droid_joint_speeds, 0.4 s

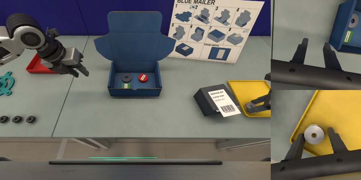R joints 43 89 -76 85 103 -51 -56, 333 -535 20, 12 12 -99, 71 -71 0, 52. L joints 53 60 -57 120 71 -83 54, 416 219 147, 21 -17 -96, -1 -98 17, 35. Torso joints 484. Base. Head 0 57. Camera 110 0 503, 54 0 -84, 0 -100 0

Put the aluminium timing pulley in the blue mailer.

[0.00, 0.01, 0.00, 0.02, 0.00, 0.00, -0.01, 1.00, 0.00, 0.00, 0.00, 0.00, 0.00, 0.00, 0.00, 0.50, 0.000, 0.000, 0.000, 0.000, 0.00, 0.00]
